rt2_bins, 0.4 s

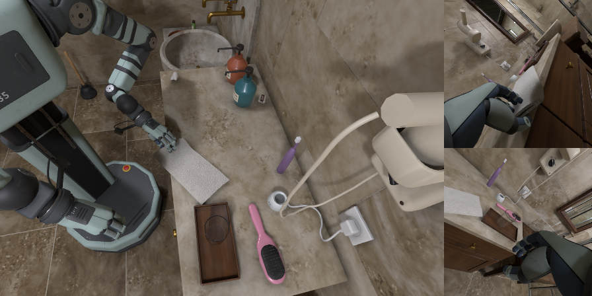R 442 -91 183, 5 2 -100, 94 34 6, 29, tips 12 19 105, 18 60 105, 3 60 105, -11 61 102. L 322 206 7, 46 -4 -89, -89 -3 -46, 33, tips 13 -21 104, 17 -62 105, 3 -72 105, -11 -60 102. Camera 698 -86 737, -24 48 -84, 84 54 7

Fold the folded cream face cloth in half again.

0 128 128 128 128 128 128 163 128 128 128 128 128 128 128 128 128 128 128 128 130 127 129 128 128 128 162 128 125 128 128 126 128 128 128 128 128 127 128
